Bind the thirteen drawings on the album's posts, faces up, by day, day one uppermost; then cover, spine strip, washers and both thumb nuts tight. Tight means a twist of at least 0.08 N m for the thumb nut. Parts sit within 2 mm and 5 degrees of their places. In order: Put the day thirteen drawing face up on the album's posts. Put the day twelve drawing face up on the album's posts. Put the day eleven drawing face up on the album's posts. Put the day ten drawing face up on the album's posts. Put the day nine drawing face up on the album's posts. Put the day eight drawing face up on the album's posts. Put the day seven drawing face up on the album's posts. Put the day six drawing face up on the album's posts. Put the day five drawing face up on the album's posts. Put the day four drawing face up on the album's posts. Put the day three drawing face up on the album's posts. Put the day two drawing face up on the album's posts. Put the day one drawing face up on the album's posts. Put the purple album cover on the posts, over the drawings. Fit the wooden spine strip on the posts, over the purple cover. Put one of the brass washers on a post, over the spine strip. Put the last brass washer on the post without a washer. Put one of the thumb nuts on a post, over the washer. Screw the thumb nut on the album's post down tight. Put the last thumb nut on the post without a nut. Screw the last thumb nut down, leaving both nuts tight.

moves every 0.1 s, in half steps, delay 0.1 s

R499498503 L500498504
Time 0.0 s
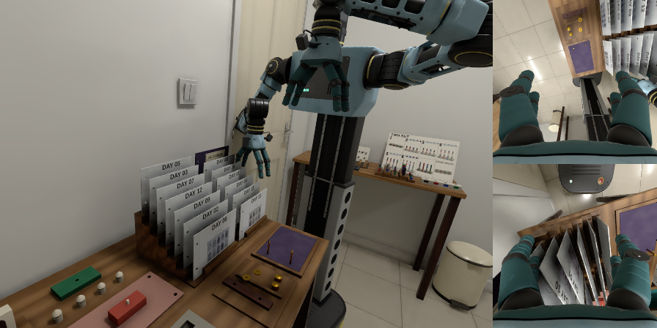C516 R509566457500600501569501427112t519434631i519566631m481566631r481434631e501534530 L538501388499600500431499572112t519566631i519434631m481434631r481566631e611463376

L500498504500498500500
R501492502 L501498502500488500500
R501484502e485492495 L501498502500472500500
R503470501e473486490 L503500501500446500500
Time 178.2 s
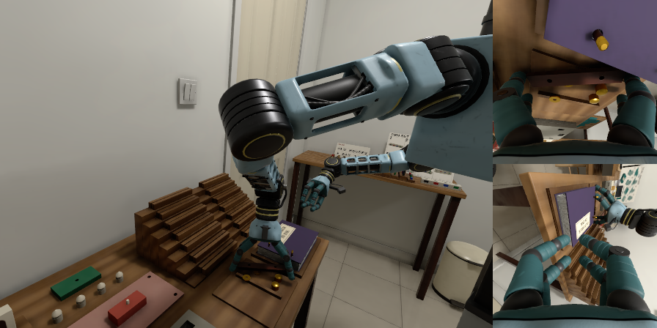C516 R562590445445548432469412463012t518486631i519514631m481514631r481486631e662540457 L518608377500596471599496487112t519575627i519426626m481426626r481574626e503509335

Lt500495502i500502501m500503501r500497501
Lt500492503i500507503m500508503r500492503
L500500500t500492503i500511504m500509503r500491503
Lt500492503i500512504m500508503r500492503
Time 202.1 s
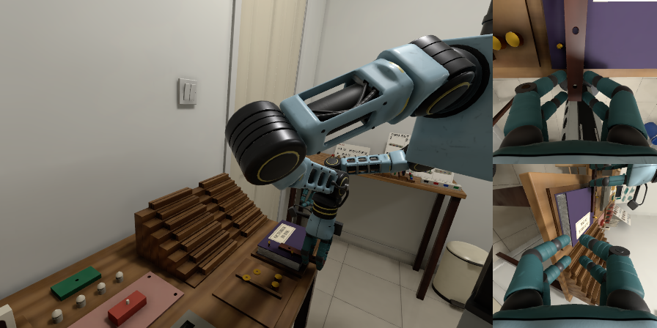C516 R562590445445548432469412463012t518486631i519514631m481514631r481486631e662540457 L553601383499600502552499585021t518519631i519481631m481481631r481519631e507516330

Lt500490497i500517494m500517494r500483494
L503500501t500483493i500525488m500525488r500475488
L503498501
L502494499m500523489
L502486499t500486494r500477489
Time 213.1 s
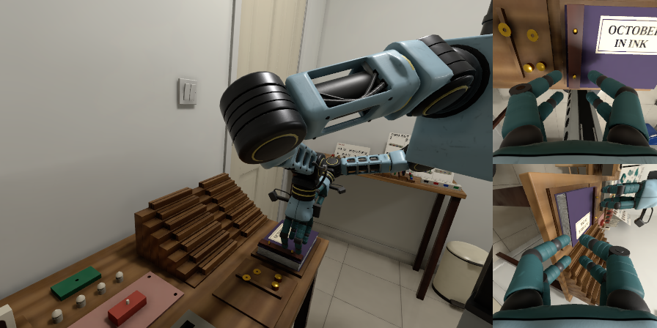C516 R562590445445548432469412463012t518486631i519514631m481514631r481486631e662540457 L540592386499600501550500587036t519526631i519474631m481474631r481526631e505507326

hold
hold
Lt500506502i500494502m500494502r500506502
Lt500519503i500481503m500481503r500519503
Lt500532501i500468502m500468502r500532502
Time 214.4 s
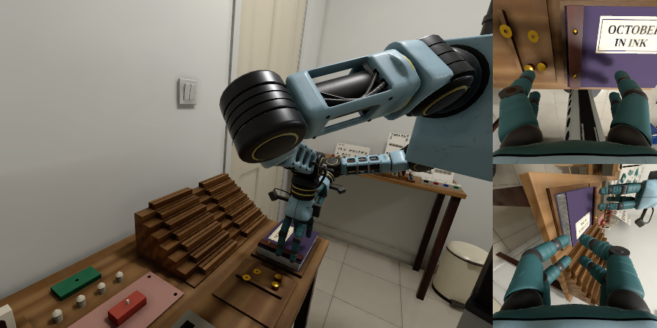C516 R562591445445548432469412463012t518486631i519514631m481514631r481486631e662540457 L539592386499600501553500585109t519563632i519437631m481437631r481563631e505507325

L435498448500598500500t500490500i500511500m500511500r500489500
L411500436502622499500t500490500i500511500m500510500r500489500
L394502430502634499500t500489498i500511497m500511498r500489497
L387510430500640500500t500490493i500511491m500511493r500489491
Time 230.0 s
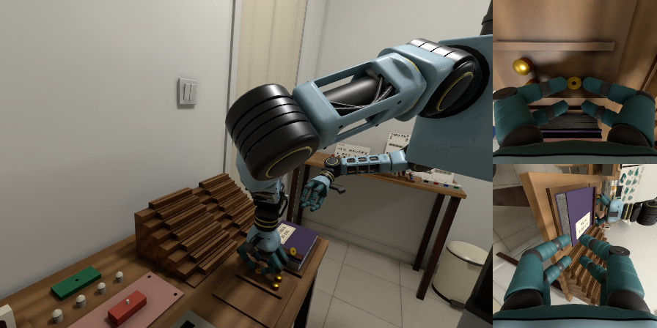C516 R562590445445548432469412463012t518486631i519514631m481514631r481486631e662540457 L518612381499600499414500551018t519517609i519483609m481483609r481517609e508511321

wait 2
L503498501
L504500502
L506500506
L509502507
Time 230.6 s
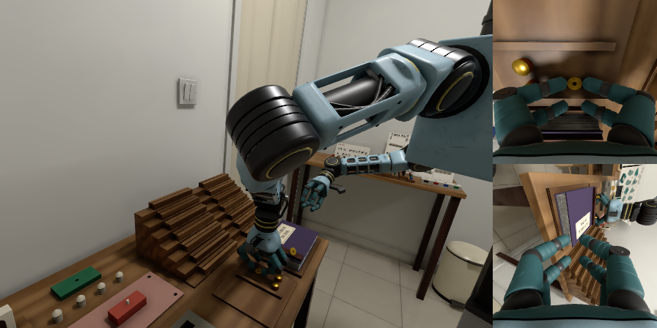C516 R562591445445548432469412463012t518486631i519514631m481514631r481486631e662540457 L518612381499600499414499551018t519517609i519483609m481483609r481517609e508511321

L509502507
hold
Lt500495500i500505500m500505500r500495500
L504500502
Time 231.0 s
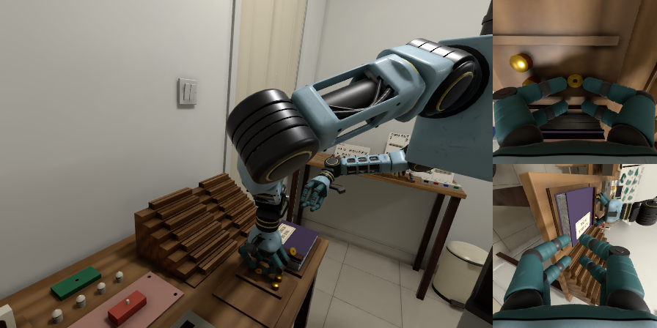C516 R562590445445548432469412463012t518486631i519514631m481514631r481486631e662540457 L519613382499600499414499551018t519517609i519483609m481483609r481517609e509512322

Lt500495500i500505500
Lt500495500i500505500m500505500r500495500
Lt500495500i500505500m500505500r500495500
Lt500501500i500500499r500495500
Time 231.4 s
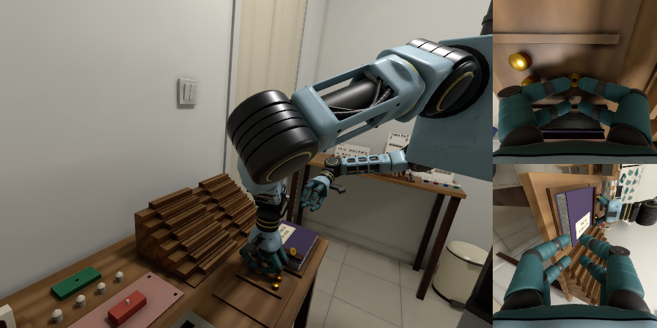C516 R562590445445548432469412463012t518486631i519514631m481514631r481486631e662540457 L519613382499600499414499551008t519511610i519487610m481489609r481511609e509512322

Lt500501499i500500499m500505500r500495500
Lm500505500r500495500
L502500499t500497499i500503499m500501499r500499499
Lt500495498i500505497m500502497r500498497
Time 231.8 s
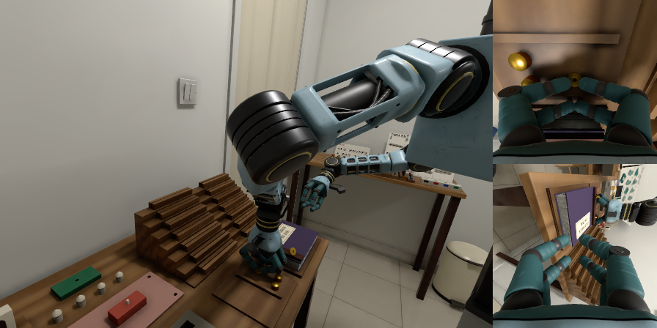C516 R562591445445548432469412463012t518486631i519514631m481514631r481486631e662540457 L519613382499600499414499551009t519512609i519487609m481493609r481506610e509512322

L502500499
Li500506497
L502502499
hold
hold
L502500499
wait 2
L502500499
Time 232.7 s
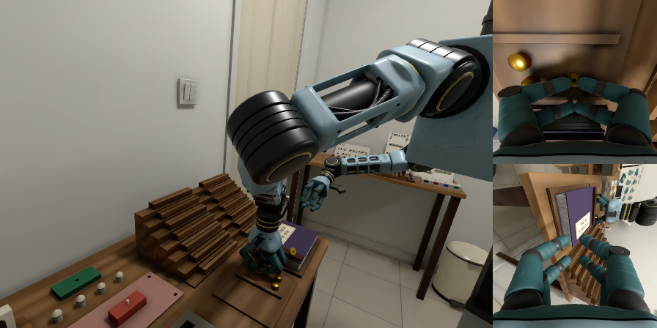C516 R562590445445548432469412463012t518486631i519514631m481514631r481486631e662540457 L519613382499600499414499551008t519511609i519487610m481493607r481506608e509513322

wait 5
L502498499
L504494500
L504490500
L504484500
L502472499
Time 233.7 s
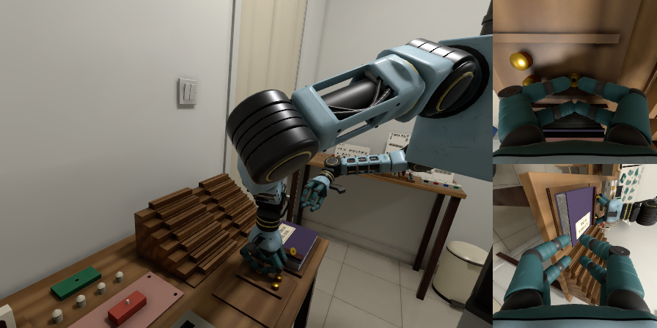C516 R562591445445548432469412463012t518486631i519514631m481514631r481486631e662540457 L519612382499600499414499551008t519511609i519487610m481493607r481506608e509512322

L502462499
L500450500
L499444503
L506442515
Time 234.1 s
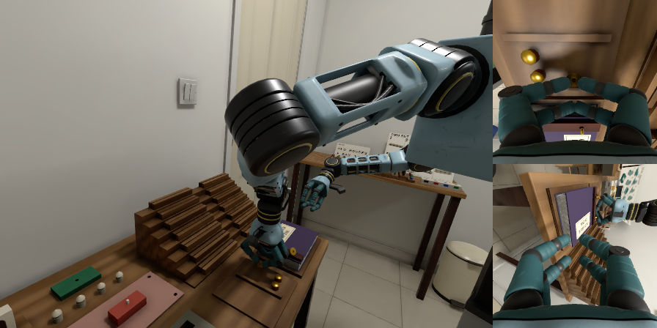C516 R562591445445548432469412463012t518486631i519514631m481514631r481486631e662540457 L519606382499600499414499551008t519511609i519487610m481493607r481506608e508509320

L518448534
L531460561
L542474582
L549488594
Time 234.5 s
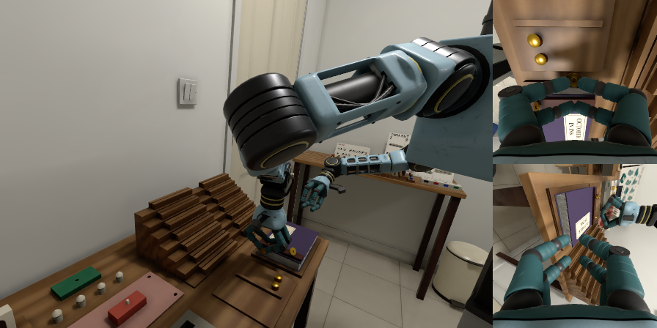C516 R562590445445548432469412463012t518486631i519514631m481514631r481486631e662540457 L521599388499600499414499551008t519511609i519487610m481493607r481506608e507508321

L547496595
L540498579
L531500553
L519498528t500497499i500507495
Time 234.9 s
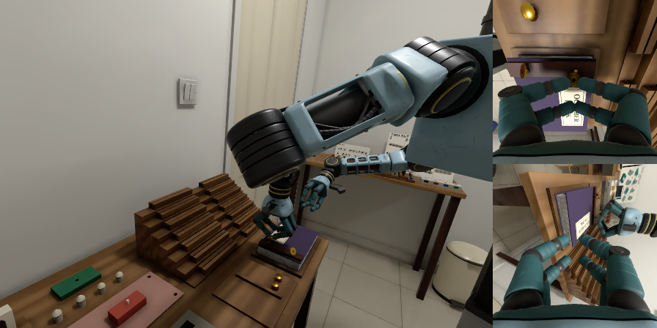C516 R562591445445548432469412463012t518486631i519514631m481514631r481486631e662540457 L528598402499600499414500551008t519511609i519487610m481493607r481506608e508518331

hold
hold
L503500501
hold
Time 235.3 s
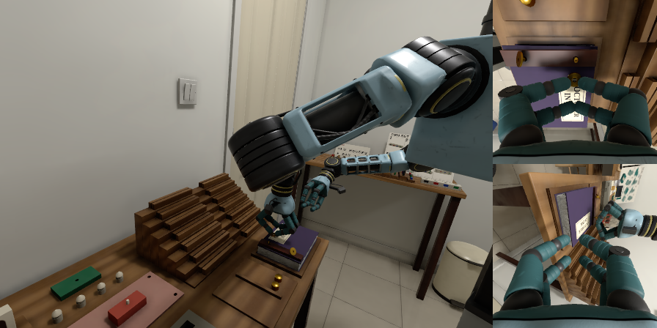C516 R562590445445548432469412463012t518486631i519514631m481514631r481486631e662540457 L529598404499600499414499551008t519511611i519487609m481493607r481506608e509521334

hold
hold
L501500497
L498500492
L493502488
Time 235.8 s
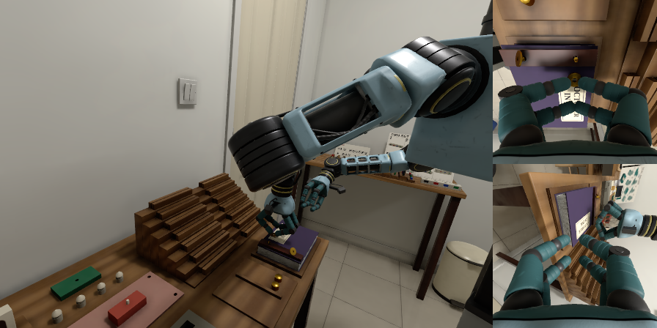C516 R562590445445548432469412463012t518486631i519514631m481514631r481486631e662540457 L529598404499600499414499551008t519511611i519488609m481493607r481506608e509521334

L489504481
L487506478
L487506478
L490504483t500496497i500506497
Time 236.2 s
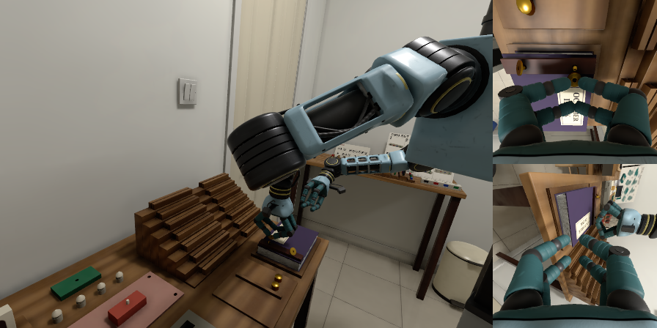C516 R562590445445548432469412463012t518486631i519514631m481514631r481486631e662540457 L528599402499600499414499551008t519511611i519488609m481493607r481506608e508519332

L492504486
hold
hold
hold
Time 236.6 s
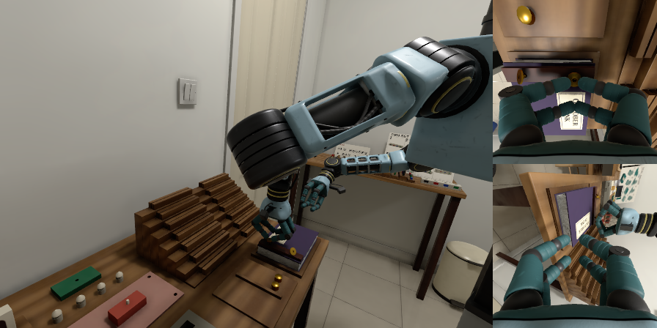C516 R562591445445548432469412463012t518486631i519514631m481514631r481486631e662540457 L526600400499600499414499551008t519511610i519487610m481493607r481506608e508518331

hold
hold
L502502499
L502506499
L502510499
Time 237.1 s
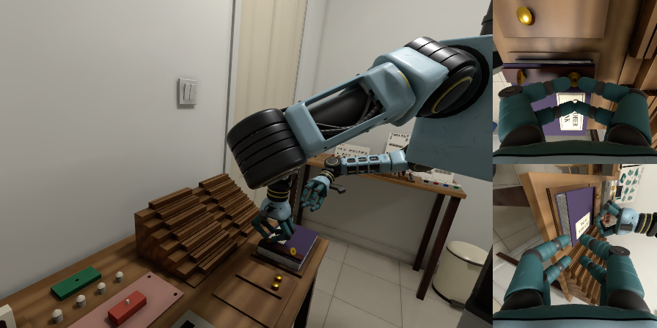C516 R562590445445548432469412463012t518486631i519514631m481514631r481486631e662540457 L526600400499600499414499551008t519511610i519487610m481493607r481506608e508518330

L502514499
L502514499t500497498i500504497m500501499r500499499
Lt500499499i500502499m500501500
L503506501t500501500i500499500m500499500r500501500
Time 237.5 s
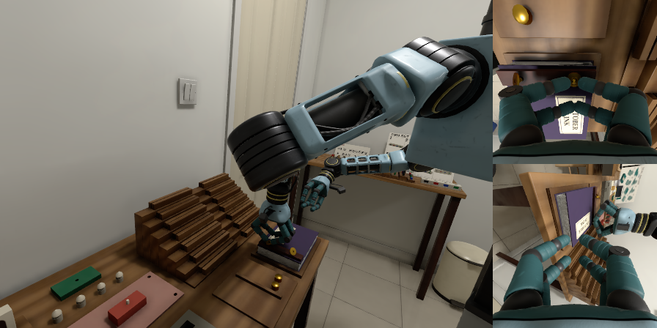C516 R562591445445548432469412463012t518486631i519514631m481514631r481486631e662540457 L526602400499600499414500551008t519511610i519487610m481493607r481506608e509519331

Lt500504500i500497500m500497500r500503500
Lt500506500i500494500m500494500r500505500
Lt500508500i500493500m500490501r500511501
Lt500506499i500496499m500491501
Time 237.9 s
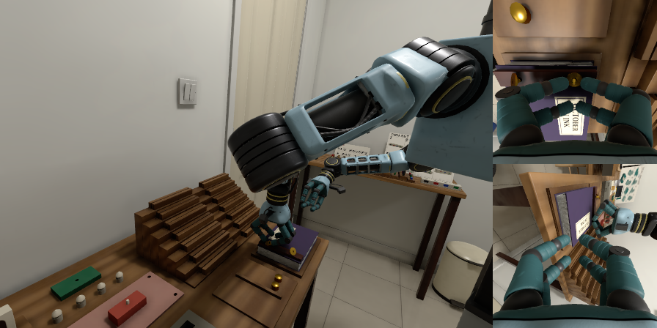C516 R562590445445548432469412463012t518486631i519514631m481514631r481486631e662540457 L526603400499600499414499551015t519515610i519484610m481490608r481510608e509519331

Lt500504499m500493501
hold
Lt500499500r500502500
Lt500499500
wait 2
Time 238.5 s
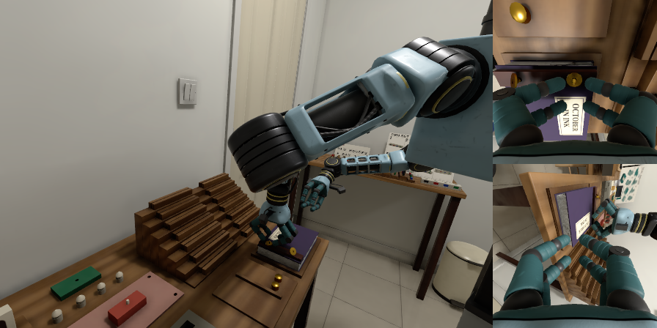C516 R562590445445548432469412463012t518486631i519514631m481514631r481486631e662540457 L526603400499600499414499551022t519519609i519481609m481481609r481519609e509519331

L503498498
L503494498
L503486498
L502476499
L503468498500502500500
L507466496500510500500t500495500i500505500m500505500r500495500
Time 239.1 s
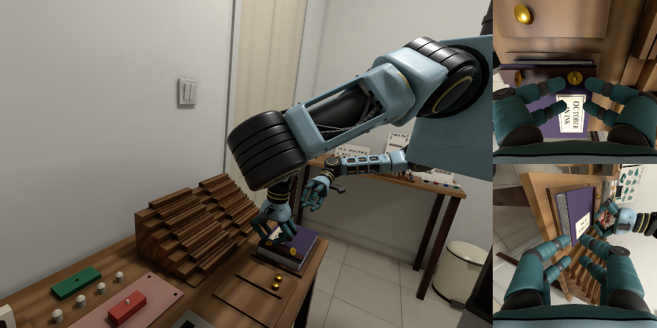C516 R562591445445548432469412463012t518486631i519514631m481514631r481486631e662540457 L526601400499600499414499551022t519519609i519481609m481481609r481519609e508519331

L514472489500536500500
L526482480500566500500t500495500i500505500m500505500
L537490469500600500500t500495500i500505500m500505500r500495500
L547494458500628500500t500495500i500505500m500505500r500495500
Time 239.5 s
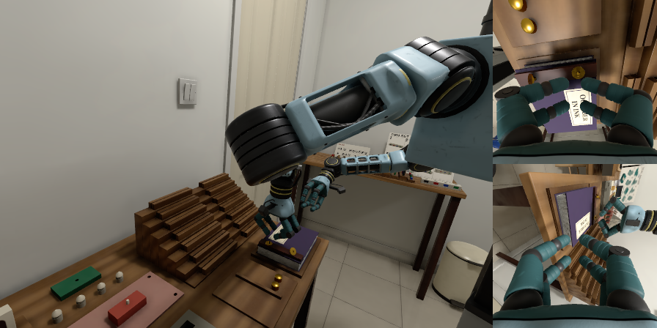C516 R562591445445548432469412463012t518486631i519514631m481514631r481486631e662540457 L528597398499600500427499568012t519514609i519486609m481486609r481515609e508516329

L553496448500646500500t500495500i500505500m500505500r500495500
L553496441500654500500t500495500i500505500m500505500r500495500
L551496437500656500500t500495500i500505500m500505500r500495500
L547498438500656500500t500495500i500505500m500505500r500495500
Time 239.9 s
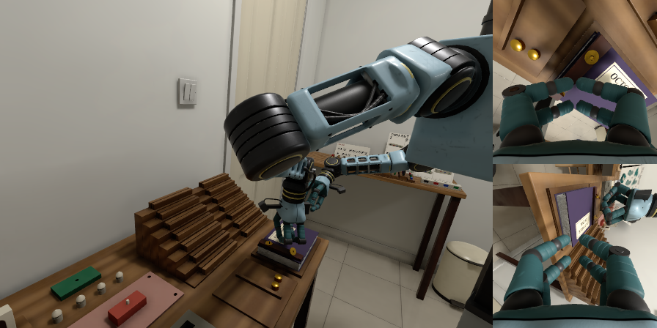C516 R562590445445548432469412463012t518486631i519514631m481514631r481486631e662540457 L536596390498600501494499600001t519508609i519491609m481492609r481509609e507513326

L539498444500652500500t500499500i500501500m500501500r500499500e497472483
L529498450498644501500t500498498i500504498m500503498r500497498
L520498463498616501500t500497498i500505497m500505497r500495497
L514500473498586501500t500496498i500505497m500505497
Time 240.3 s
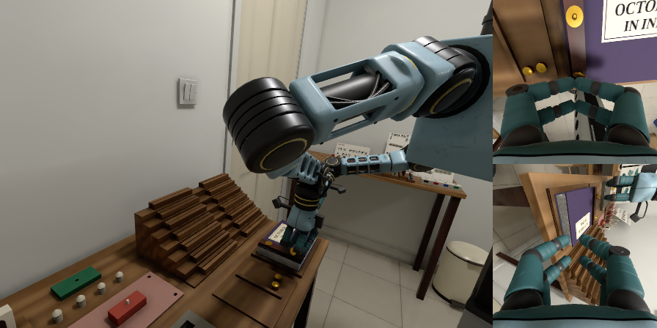C516 R562590445445548432469412463012t518486631i519514631m481514631r481486631e662540457 L541596382499600502568499574000t519506609i519493609m481494609r481507609e507509322

L509502483499550498500
L505500492499526498500t500497498
L503500498
Li500505497
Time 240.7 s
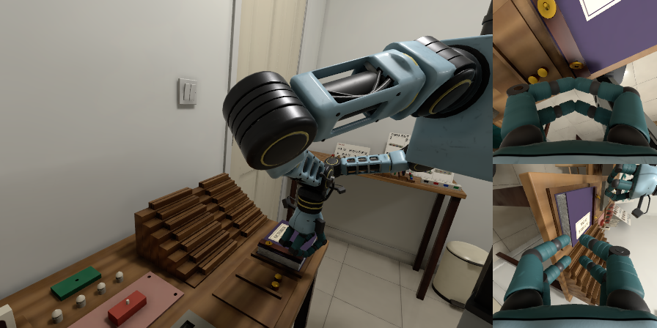C516 R562590445445548432469412463012t518486631i519514631m481514631r481486631e662540457 L542596379500600501586499551000t519505609i519494609m481494609r481506609e507507321

hold
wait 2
L503502501
L503504501
L504508502
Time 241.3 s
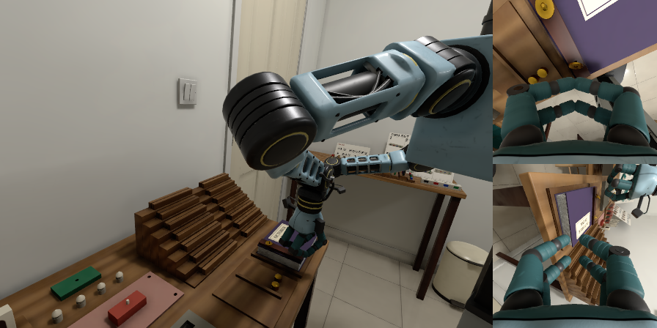C516 R562590445445548432469412463012t518486631i519514631m481514631r481486631e662540457 L543597380500600501586499550000t519505609i519494609m481494609r481506609e507507321

L504510502
L502514503
L501516502
L501514502
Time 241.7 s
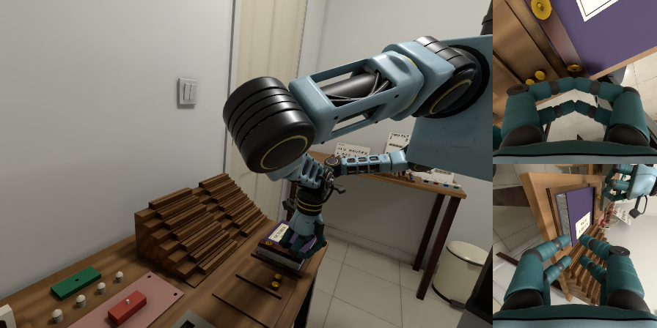C516 R562590445445548432469412463012t518486631i519514631m481514631r481486631e662540457 L543598380500600501586499550000t519505609i519494609m481494609r481506609e507509322

L501510502
L502506503
L500504504
L499502505
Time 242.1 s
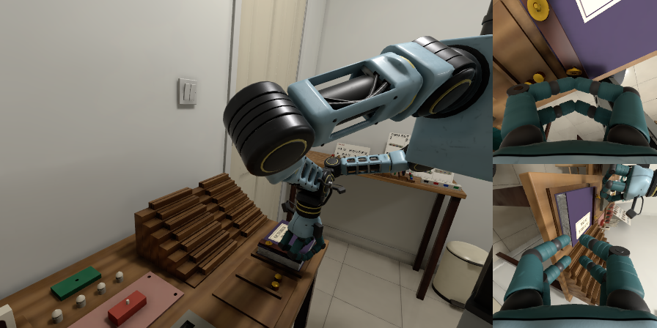C516 R562590445445548432469412463012t518486631i519514631m481514631r481486631e662540457 L543600381500600501586499550000t519505609i519494609m481494609r481506609e507510323

L499500505
L497500506
L497500506
L497500506
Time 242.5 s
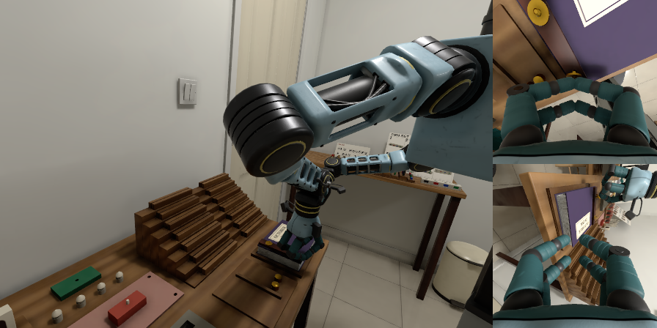C516 R562591445445548432469412463012t518486631i519514631m481514631r481486631e662540457 L542601382500600501586499551000t519505609i519494609m481494609r481506609e507510324

L499500505
hold
L499500503
L500502500
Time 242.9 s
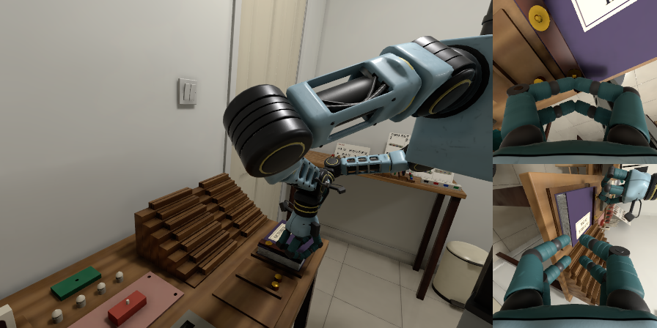C516 R562591445445548432469412463012t518486631i519514631m481514631r481486631e662540457 L541601383500600501586499550000t519505609i519494609m481494609r481506609e507511324

hold
hold
hold
L502494499
L500486500t500494495i500510492m500509493r500491493
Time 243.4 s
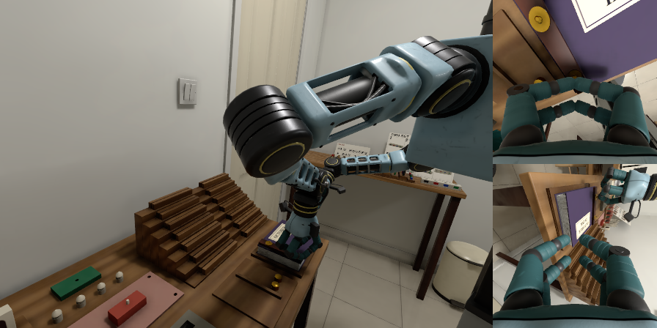C516 R562590445445548432469412463012t518486631i519514631m481514631r481486631e662540457 L541601383500600501586499550000t519505609i519494609m481494609r481506609e507511324

L500472500t500489490i500517484m500516485r500484485
L502460499t500485485i500521476m500521477r500479477
L503456498t500486486i500521477m500520478r500480478
L503458498i500520478
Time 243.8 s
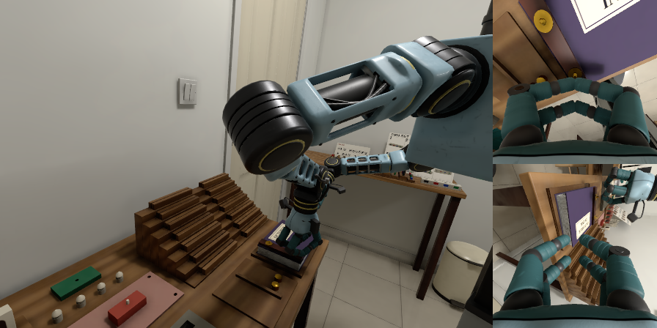C516 R562591445445548432469412463012t518486631i519514631m481514631r481486631e662540457 L541598383500600501586499550000t519504608i519495608m481496608r481505608e507509323

L503470498t500487488
L503480501
hold
hold
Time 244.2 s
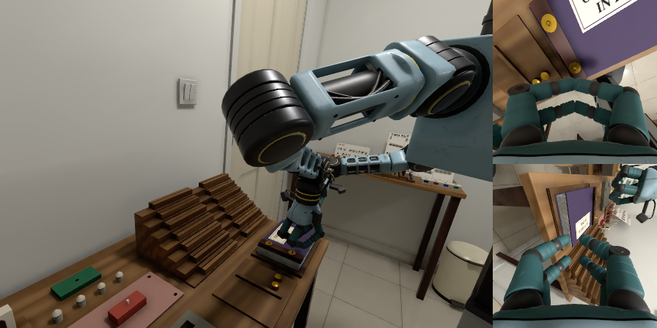C516 R562590445445548432469412463012t518486631i519514631m481514631r481486631e662540457 L541593383500600501586499550000t519504607i519495608m481496608r481505608e506507322

hold
hold
Lt500491494i500519485m500519485r500482485
Lt500501510i500505506m500505506r500496506
Lt500524524i500477524m500477524r500523524
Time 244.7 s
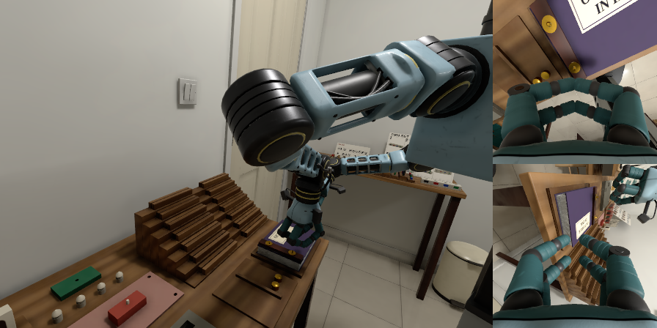C516 R562590445445548432469412463012t518486631i519514631m481514631r481486631e662540457 L541592383500600501586499550000t519505608i519495609m481496609r481505609e506507322

Lt500553522i500450523m500450523r500549523
Lt500554513i500447515m500447515r500554515
Li500458504m500458504
Lt500515498i500479498m500478498
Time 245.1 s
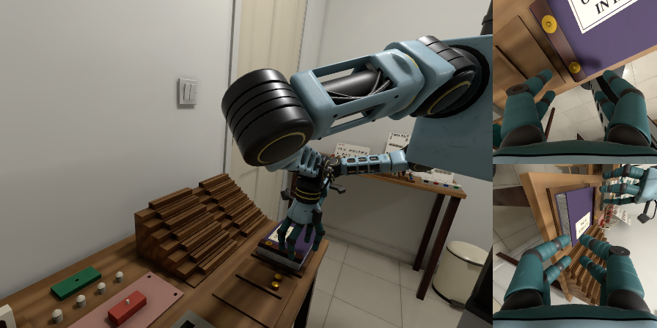C516 R562591445445548432469412463012t518486631i519514631m481514631r481486631e662540457 L541592383500600501586499550086t519555633i519452634m481453634r481548634e506507322

Lt500507498i500487497m500486497r500512497
Lt500504499r500507498
L500498496501506502500t500490500i500509499m500509499r500491499
L493500488501516502500t500488500i500511500m500511500
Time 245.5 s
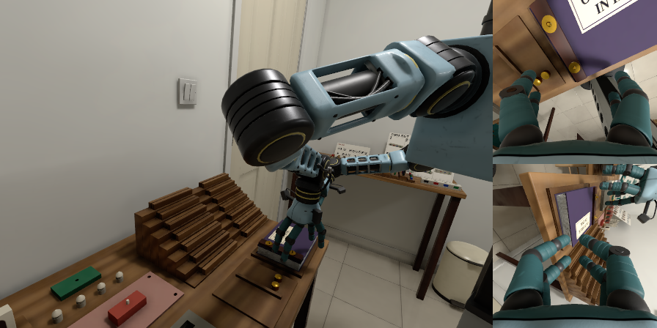C516 R562590445445548432469412463012t518486631i519514631m481514631r481486631e662540457 L541592383500600501586499550112t519565631i519436631m481435631r481564631e506507322

L483502475500534500500t500489500i500511500m500511500r500488500
L470504462500556500500t500490499i500510499m500510499r500490499
L459506445500574500500t500489499i500510499m500510499r500489499
L449506433500586500500t500489500i500510500m500511500r500489500
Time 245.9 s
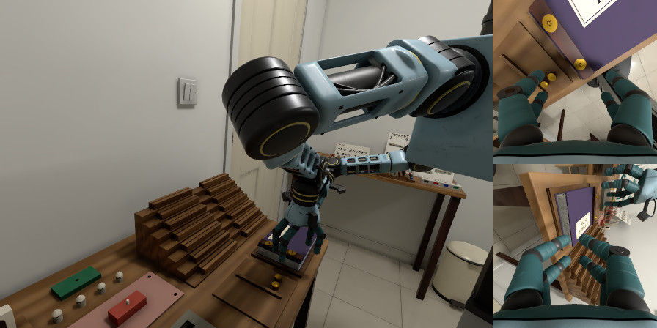C516 R562591445445548432469412463012t518486631i519514631m481514631r481486631e662540457 L538592379500600501594499533084t519550631i519450631m481450631r481550631e507504320

L445508426500592500500t500488500i500511500m500512500r500488500
L443508422500594500500t500488500i500512500m500512500r500487500
L447508429500592500500t500488500i500511500m500512500r500488500
L454508441501584502500t500488500i500512500m500512500r500488500
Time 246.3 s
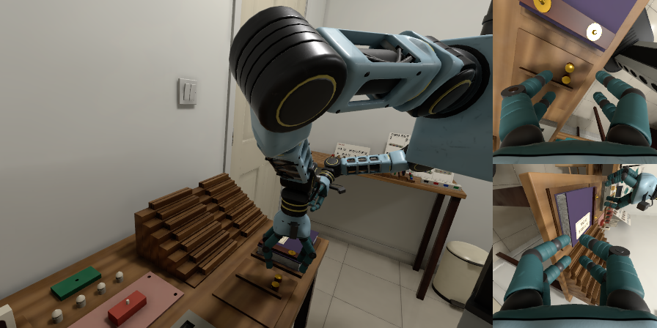C516 R562590445445548432469412463012t518486631i519514631m481514631r481486631e662540457 L530594368501600501599499485056t519535631i519463631m481463631r481536631e509494312

L466506458501568502500t500488500i500512500m500512500r500488500
L480504474500546500500t500495500i500512500m500512500r500489500
L490502487498526501500t500495500i500506500m500506500r500495500
Lt500497500i500506500m500505500r500496500
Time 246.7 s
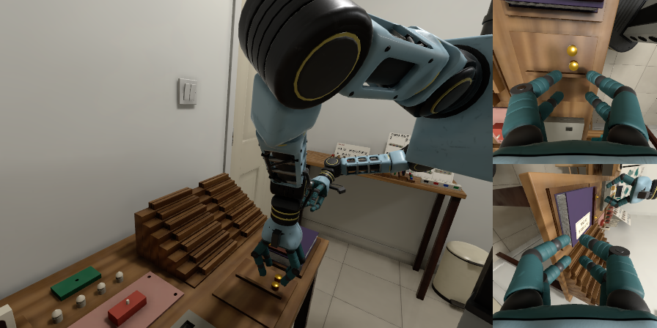C516 R562590445445548432469412463012t518486631i519514631m481514631r481486631e662540457 L524595362501600501588499452032t519524631i519475631m481476631r481523631e511487308

Lt500492498i500510497m500510497r500490497
Lt500499500i500502500m500502500r500499500
hold
Lt500502501r500503501
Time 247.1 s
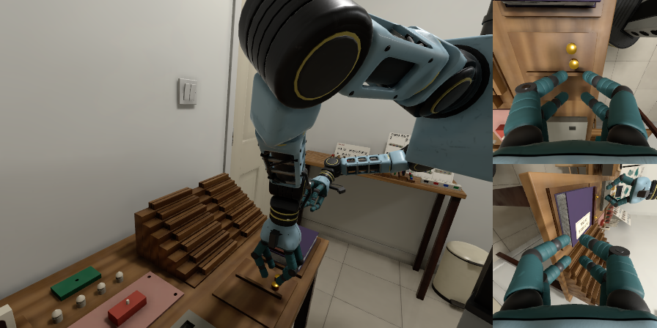C516 R562590445445548432469412463012t518486631i519514631m481514631r481486631e662540457 L524595361501600501586499449021t519519630i519482630m481482630r481518630e511487308

hold
L502502499
L502508499
L500522500
L500536500
